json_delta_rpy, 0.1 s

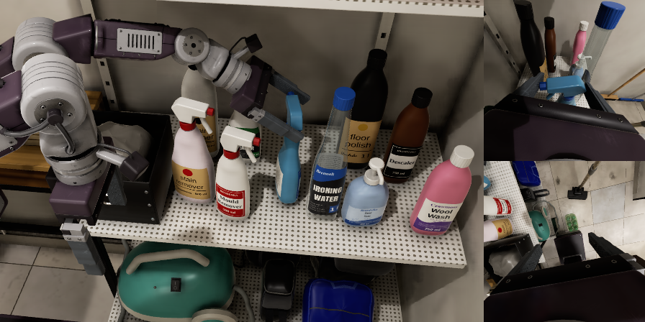R 472 -11 316, 1 0 -100, 1 -100 0, 110. L 751 345 239, 82 -2 -57, -10 -99 -10, 93. Camera 710 -384 913, -7 66 -75, 99 10 0

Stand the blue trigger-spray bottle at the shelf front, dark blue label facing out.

{"right": {"position": {"x": 1.6, "y": -0.6, "z": -0.8}, "rotation": {"roll": 0.1, "pitch": -1.0, "yaw": 1.6}}, "left": {"position": {"x": -0.6, "y": -2.0, "z": 8.9}, "rotation": {"roll": -0.1, "pitch": -0.2, "yaw": -1.0}, "grip": 0.68}}
